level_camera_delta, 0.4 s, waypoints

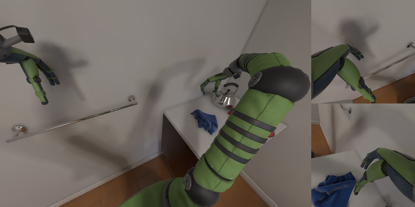R 384 417 598, 4 100 -2, -89 4 45, 69, tips 15 -3 144, 23 81 144, 6 82 144. L -379 205 313, 0 100 0, 44 0 -90, 118, tips 15 27 141, 23 -110 144, 6 -110 144. Camera 1557, 0 65 76, 100 0 0

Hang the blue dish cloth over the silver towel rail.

R558608501499478499480t500509501i500491500m500491500 L478500485500500500500
